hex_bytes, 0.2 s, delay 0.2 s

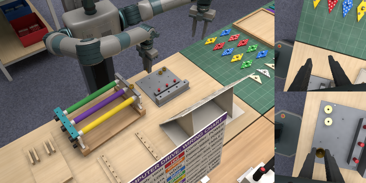R 5 958 980, 0 100 0, 63 0 -77, 23. L 304 843 1122, 0 100 0, 86 0 -51, 45. Base. Camera 1902, -4 76 65, 100 6 0

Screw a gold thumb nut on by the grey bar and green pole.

7E27F27537F77E9637FF5800800800800800800A56800800800
